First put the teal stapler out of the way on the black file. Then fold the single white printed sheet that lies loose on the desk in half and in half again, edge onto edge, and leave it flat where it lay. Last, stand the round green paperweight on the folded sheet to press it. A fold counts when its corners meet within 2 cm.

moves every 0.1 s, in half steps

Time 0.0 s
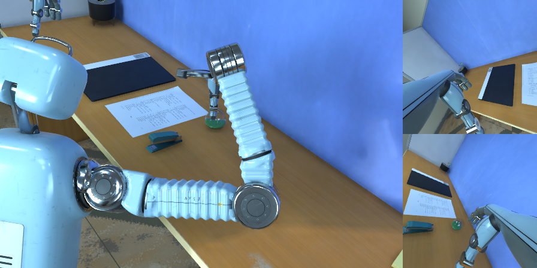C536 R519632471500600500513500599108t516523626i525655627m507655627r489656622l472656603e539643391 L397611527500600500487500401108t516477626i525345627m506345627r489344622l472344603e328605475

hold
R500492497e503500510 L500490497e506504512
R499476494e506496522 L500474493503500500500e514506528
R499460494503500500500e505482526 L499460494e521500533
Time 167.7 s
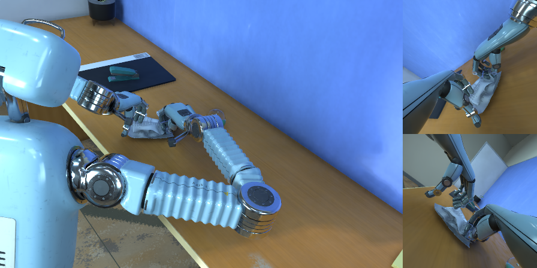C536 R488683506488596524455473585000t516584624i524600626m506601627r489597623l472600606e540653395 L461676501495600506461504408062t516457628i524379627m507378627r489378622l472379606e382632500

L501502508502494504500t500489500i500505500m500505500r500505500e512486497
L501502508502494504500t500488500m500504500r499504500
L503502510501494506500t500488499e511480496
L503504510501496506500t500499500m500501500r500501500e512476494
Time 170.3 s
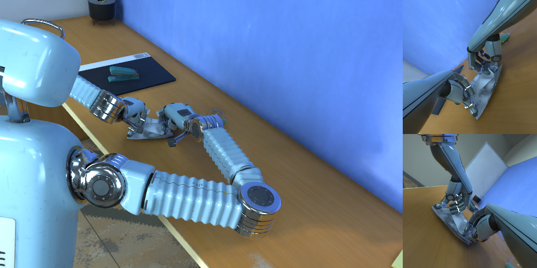C536 R488683506488596524455473585000t516584624i524600626m506601627r489597623l472600606e540653395 L461683505488599509469505405037t516437627i525384627m507384627r489383622l472381606e387629498

hold
Li500508500m500509500r500509500l500508500
Li501511501m500510501r499511500l499512501
Lm500510501r500511500l499512501
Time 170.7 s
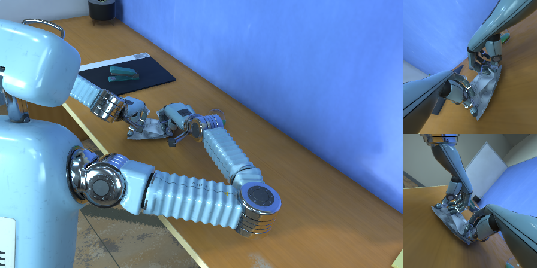C536 R488683506488596524455473585000t516583624i524600626m506601627r489597623l472600606e540653395 L462683505489599508469505405030t516438627i526389627m507392628r488392622l472390607e387629498

L498508499i500510500m500510500r500510500l501511500
Li499510500m500509499r500508500
Li498510500
Li498509500
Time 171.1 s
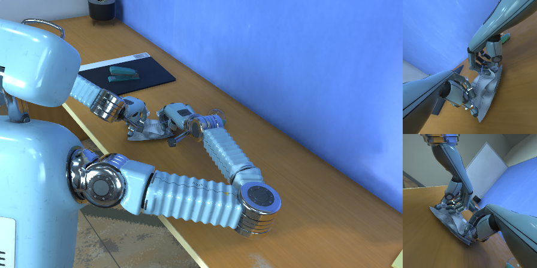C536 R488683506488596524455473585000t516583624i524599626m506601627r489597623l472600606e540653395 L462683505489599508469504405021t516437629i526398628m507402627r488401623l473399607e387629498

hold
hold
hold
hold
R500498500 Li500502500
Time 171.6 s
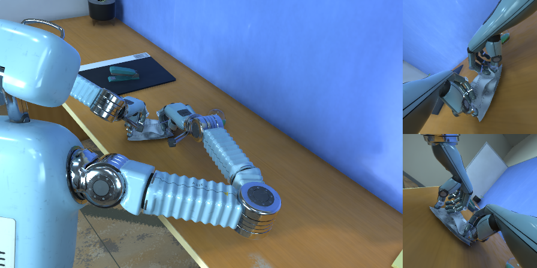C536 R488683506488596524455473585000t516583624i524599626m506601627r489597623l472600606e540653395 L462683505488599508468504405020t516438627i525401627m507402627r488402623l473399607e387629498

R496486499
R490484497
R484490495
R488496496
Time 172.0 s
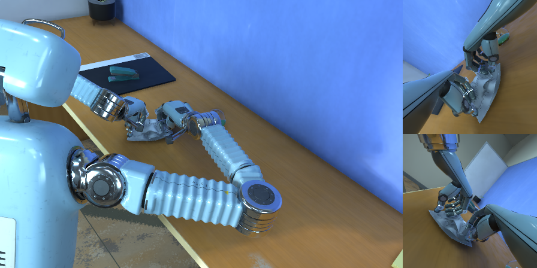C536 R486681505488597523455474585000t516583624i524599626m506599627r489597623l472600606e540652396 L462683505488599508468504405019t516438627i525402627m507402627r488402623l473399607e387629498

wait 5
R499502502
hold
hold
R499500502
hold
R498504499
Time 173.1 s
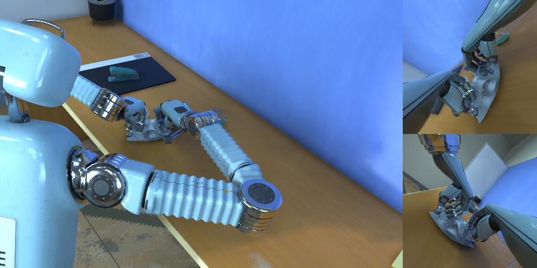C536 R485681506488597523455474585000t516583624i524599626m506599627r489597623l472600606e540652396 L462683505488599507469503405019t516438627i525403627m507402627r488402623l473399607e387629498

R498510496
R498514493
R498516496
R498514499
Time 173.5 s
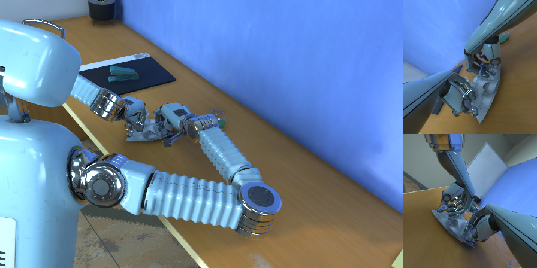C536 R485682505488596524455474585000t516583624i524600626m506599626r489597623l472600606e540653395 L462683505488599507469503405019t516438627i525403627m507402627r488402623l473399607e387629498

R498512499
hold
hold
L498506499512500497500
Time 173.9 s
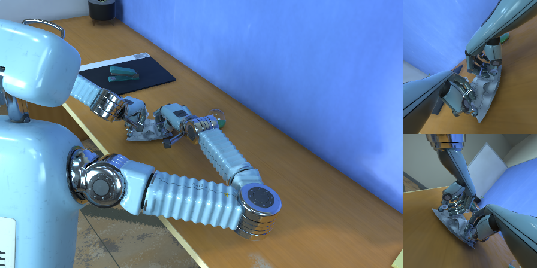C536 R485683505488596524455473585000t516583624i524600626m506599626r489597623l472600606e540653395 L461683505488599507469503405019t516438627i525403627m507402627r488402623l473399607e387629498

L496504495523500492500e515496496
L498504493526500492500e520484493
L498506496525500493500e526478489
L498508499516500495500
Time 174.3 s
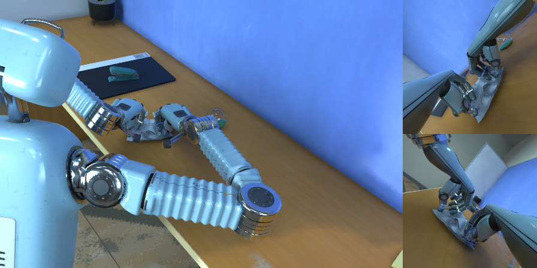C536 R485683505488596524455473585000t516583624i524600626m506599626r489597623l472600606e540653395 L461681504494597524469521407019t515438627i525403627m507402627r488402623l473399607e391625497

hold
Lt501499500
L499510504
L499510504502500501500
hold
R499500502500500500500 L499502502500500500500
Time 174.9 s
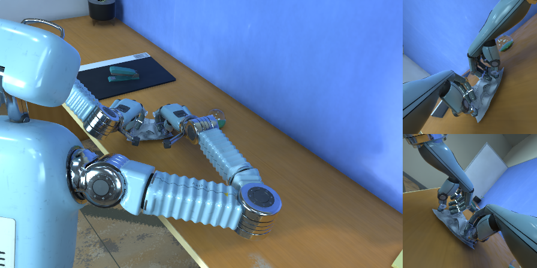C536 R485683505488596524455473585000t516583624i524600626m506599626r489597623l472600606e540653395 L461681504495596526469523408019t515438627i525403627m507402627r488402623l473399607e391625497

hold
R500502500
hold
R500502500
hold
L500504503
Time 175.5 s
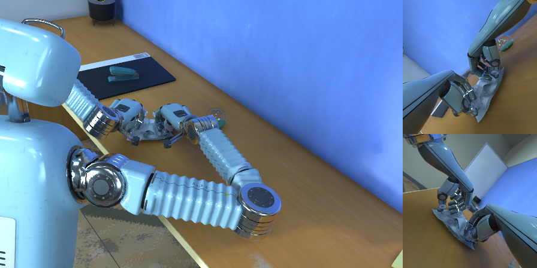C536 R485683505488596524455473585000t516583624i524600626m506599626r489597623l472600606e540653395 L461681504495596526469523408019t516438627i525403627m507402627r488402623l473399607e391625497

L499510504503500500500e508494496
L499512504e508492496
L499512504502498501500
hold
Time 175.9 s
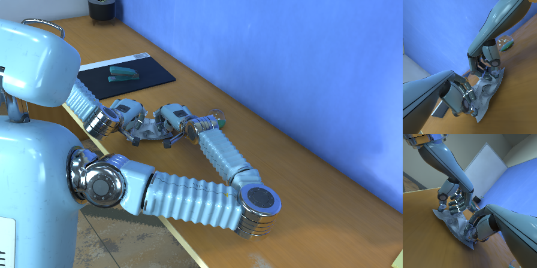C536 R485683505488596524455473585000t516583624i524600626m506599626r489597623l472600606e540653395 L461681504495596527470524408019t515438627i525403627m507402627r488402623l473399607e392623496

hold
Li500490500m499512494r500512495l502511498
Li499488502
Li499488502m499512494r500512495l502511497
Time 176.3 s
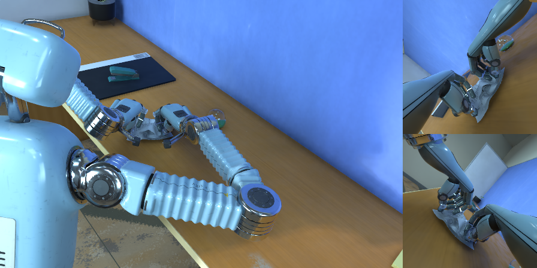C536 R485683505488596524455473585000t516583624i524600626m506599626r489597623l472600606e540654395 L461681504494596526470524408018t515438627i524393629m506413622r488412618l474409605e392623496

Li500488500m500508494r501511494l502510496
Li500490499m500506494r501508494l502508496
Li501490499m500504495r500505495l502506496
Li500494499r500502497l501504496
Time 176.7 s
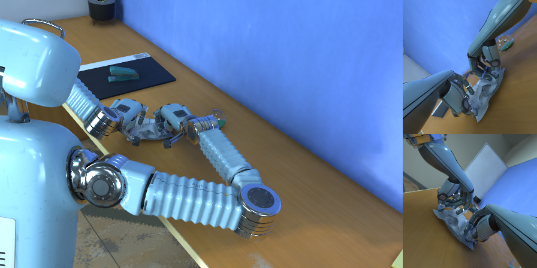C536 R485683505488596524455473585000t516583624i524600626m506599626r489597623l472600606e540654395 L461681504494596526470524408021t515438627i525380628m505421615r489422611l477418600e392623496

Lm500500499r500501498
hold
hold
hold
L500516507490500503500
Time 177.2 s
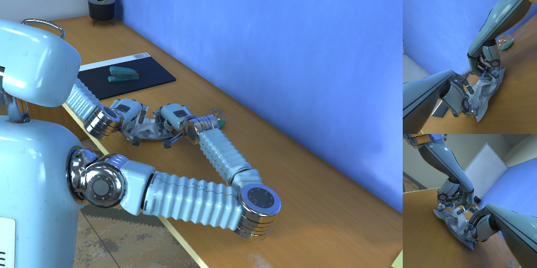C536 R485683505488596524455473585000t516583624i524600626m506599626r489597623l472600606e540654395 L461681504494597525470523407021t515438627i524378627m505421614r489422610l477420598e392623496

R499504502 L500518510480500507500
L500518513474500508500
L500518510477500508500
L500516507486500505500
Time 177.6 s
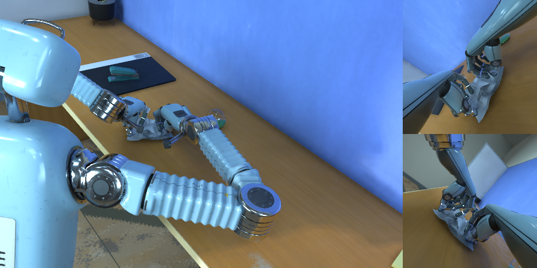C536 R485683505488596524455473585000t516583624i524600626m506599626r489597623l472600606e540654395 L462683505488599508469504405021t515438627i524378627m505421614r489422610l477420598e388623497

hold
L499512502
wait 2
Li501512501
hold
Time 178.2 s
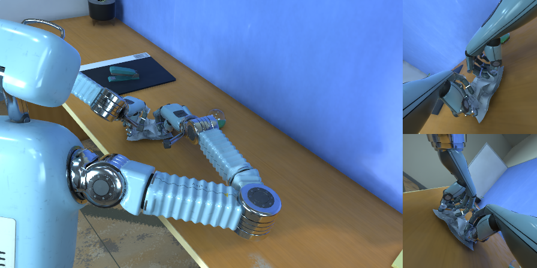C536 R485683505488596524455473585000t516583624i524600626m506599626r489597623l472600606e540654395 L462683505488599507469503405019t515438627i525383628m505421614r489422610l477420598e387623497

Li500512500
Li499509500
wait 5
Li500511500
hold
Li500511500
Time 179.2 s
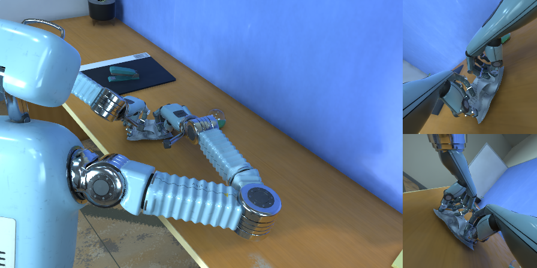C536 R485683505488596524455473585000t516583624i524600626m506599626r489597623l472600606e540654395 L462683506488599508469504405018t515439627i526389628m505421614r489422610l477420598e387623497

Li499511499
Li499511499
Li498511499
Li498511499
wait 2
L498512499488502506500
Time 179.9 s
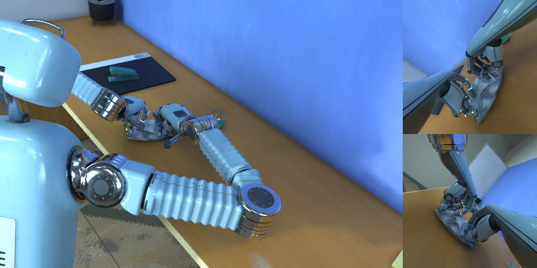C536 R485683505488596524455473585000t516583624i524600626m506599626r489597623l472600606e540654395 L462682506489599508469504405016t515440628i526394628m505421614r489422610l477420598e388623497

L499510502477502508500
L499508504473500510500e489496502
L499504504476500509500e493494500
L498504499485502506500
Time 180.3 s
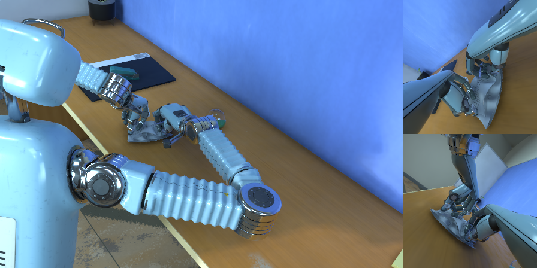C536 R485683505487596524455473585000t516583624i524599626m506600627r489597623l472600606e540653395 L462683506482598490469485406010t516438627i525401627m505421614r489422610l477420598e386622497

L497504498
hold
L498504499
hold
R500500500500500500500 L500500500500500500500
hold
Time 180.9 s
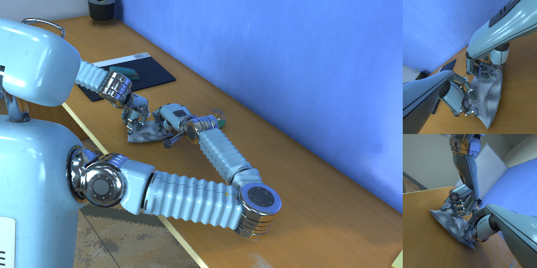C536 R485683505487596524455473585000t516583624i524599626m506600627r489597623l472600606e540653395 L462682506482598490469485406009t516437627i525402627m505421614r489422610l477420598e385622497

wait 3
L497502498
L495504496497500500500
L497506498
hold
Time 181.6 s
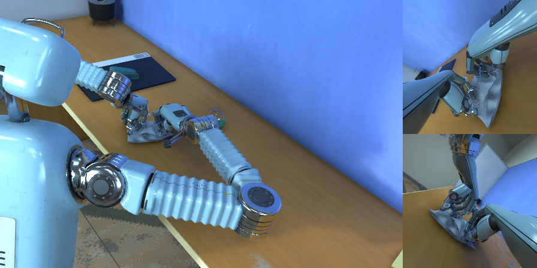C536 R485683505487596524455473585000t516583624i524599626m506600627r489597623l472600606e540653395 L462683506482598489469484406009t516437627i525402627m505421614r489422610l477420598e385622497

hold
R500502500
R500504500
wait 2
L494506498
L488506499
L484506498
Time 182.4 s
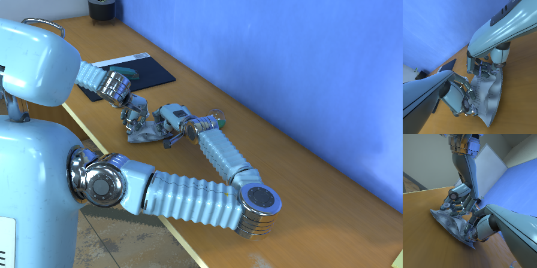C536 R485683505487596524455473585000t516583624i524599626m506600627r489598623l472600606e540653395 L461683506482598489469484406009t516437627i525402627m505421614r489422610l477420598e384622498

L487504498
L491504498
hold
hold
R501506498 L497506500
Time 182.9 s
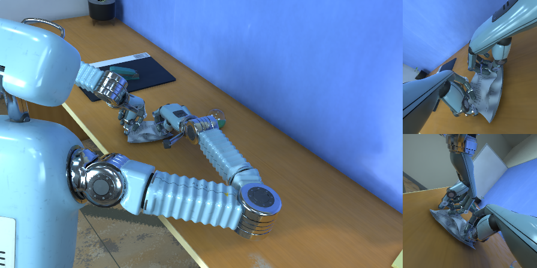C536 R485683505487596524455473585000t516583624i524599626m506600627r489598623l472600606e540653395 L459683506482598489468484406009t516437627i525402627m505421614r489422610l477420598e383623498

R501508498 L497510500
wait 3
R500508500
hold
hold
L493508500
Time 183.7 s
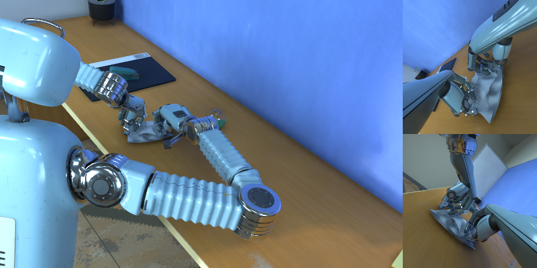C536 R485683504487596525455472585000t516583624i524599626m506600627r489598623l472600606e540654394 L459683506483598489469484406009t516437627i525403626m505421614r489422610l477420598e383623498

L488508499
L488508499
L488510499
L488510499
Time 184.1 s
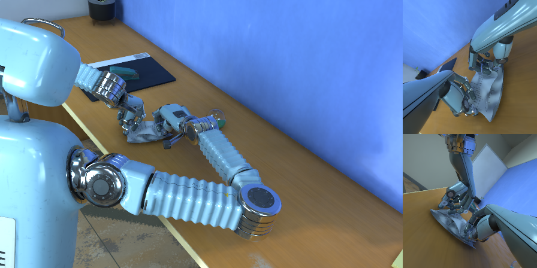C536 R484683504487596525455472585000t516583624i524599626m506600627r489598623l472600606e540653394 L459683506483598489468484406009t516437627i525402627m505421614r489422610l477420598e382623498

hold
hold
hold
R504504501 L496510499
R504500501 L497510500
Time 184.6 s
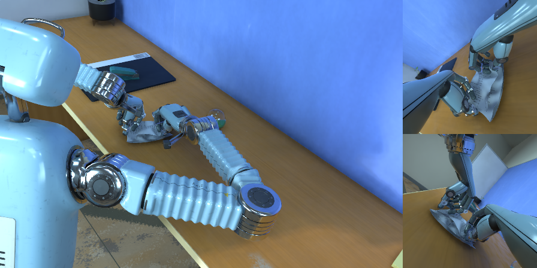C536 R484683504487596524455473585000t516583624i524599626m506600627r489598623l472600606e540653394 L458683506483598489468484406009t516437627i525402626m505421614r489422610l477420598e382623498

R502498501 L497510500
hold
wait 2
Rt501500500i500501500m500499500r500501500l500501500
R502498501t501494502i501508501m500507500r500509500l500509501
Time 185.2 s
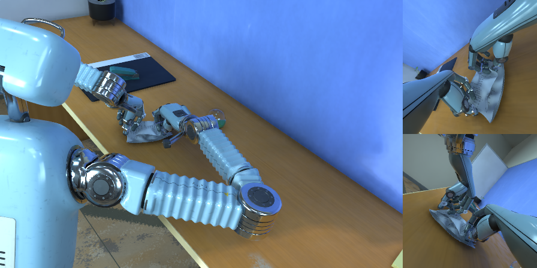C536 R484683504487596524455473585000t516583624i524599626m506600627r489598623l472600606e540653395 L458683506483598489469484406009t516437627i525403626m505421614r489422610l477420598e382623498

Rt501485503i501515501m500514500r500517500l500517500
R500498500t500484503i501516501m500516500r500516500l500518500
R500498500t500486501i500513500m500512500r500512499
R500496500t500489499i500510500m500505500r500507499
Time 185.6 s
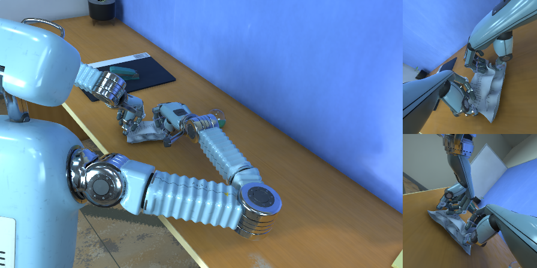C536 R485682505487596524455473585029t517570627i525614627m506616627r489616623l472620607e540653395 L458683506483598489469484406008t516437627i525404626m505421614r489422610l477420598e382623498

R501484498i500508500r500503500
R503468500t500496499r500500501
R504458501t500499501i500502501r500499500
R510458500t499495502i500497500r500499500
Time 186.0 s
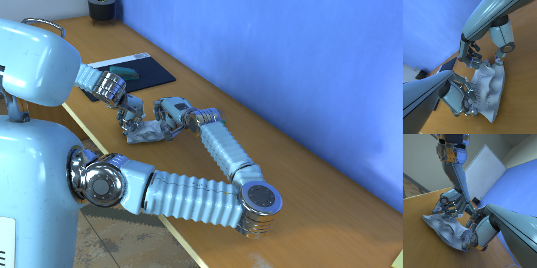C536 R486676505487596524455473585041t517562628i525622627m506618627r489618623l472621607e540652395 L458683506483598489469484406008t516437627i524404626m505421614r489422610l477420598e382623498

R521462498495500496500t500499499i500496500
R534468498489502494500i500496500
R538474496488502493500
R536480495489500494500
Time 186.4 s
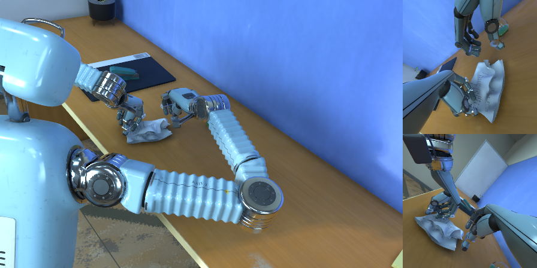C536 R492669503491598518455480587039t517562627i525617627m506618627r489618622l472621607e540649395 L458683506483598489469484406008t516437627i524404626m505421614r489422610l477420598e382623498

R522490497
hold
hold
hold
Rt499497500i500502500m500502500r500502500l501505499
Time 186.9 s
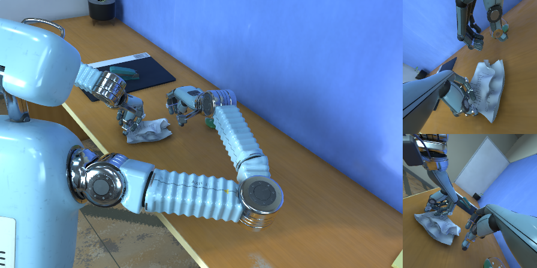C536 R495667503492598516454482587038t517563627i525617627m506618627r489618622l472621607e540648396 L458683506483598489469484406008t516437627i524404626m505421614r489422610l477420598e382623498

hold
Rl502504499
Rt500498500l501503500
hold
Rl500502500
Rl500502500
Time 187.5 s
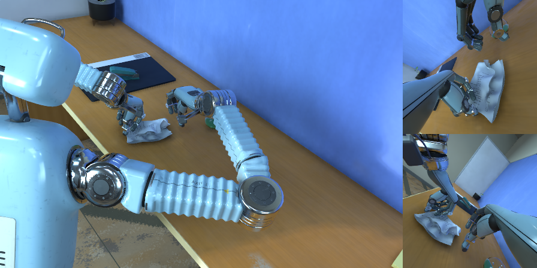C536 R495667503492598516454482587042t516560627i525619627m507619627r489620622l473629606e540648396 L458683506483598489469484406008t516437627i524404626m505421614r489422610l477420598e382623498

Rl500502500
Rl500502500
Rl500502500
Rl500502500
Rl500502500
R494498501497500500500l499504500
R470496500489500502500l499504500
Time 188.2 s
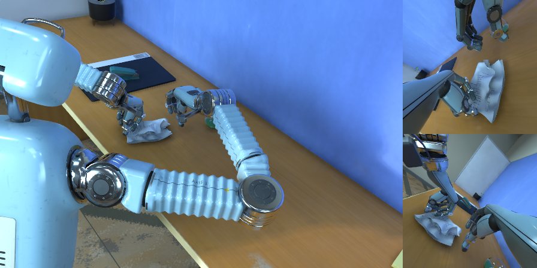C536 R494667503492599514455484588042t516560627i525619627m507619627r489620622l473633606e540648396 L458683506483598489469484406008t516437627i524404626m505421614r489422610l477420598e382623498

R446496500479502502500l499504500
R436500500476502502500l500503500
R438506499479500502500
R458518499486500502500
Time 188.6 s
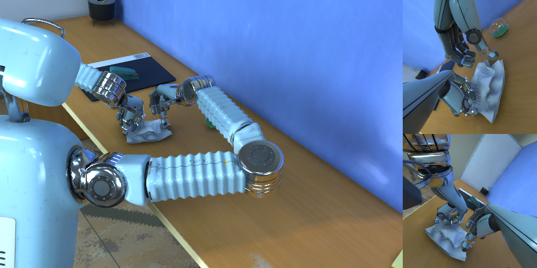C536 R482668502491600499455497589042t516560627i525619627m507619627r489620622l472637606e540632404 L458683506483598489469484406008t516437627i524405626m505421614r489422610l477420598e382623498

R478532499
R491538498
R496534499
R498520499
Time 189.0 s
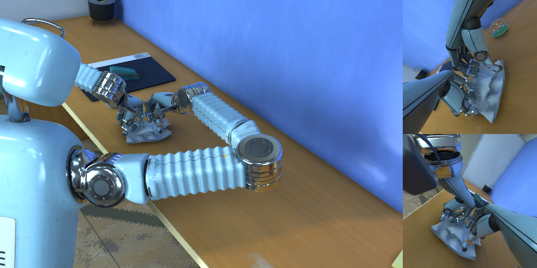C536 R479675502490599496455499589042t516560627i525619627m507619627r489620622l472637606e539629406 L458683506483598489469484406008t516437627i524405626m505421614r489422610l477420598e382623498

hold
hold
hold
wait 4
R500510500
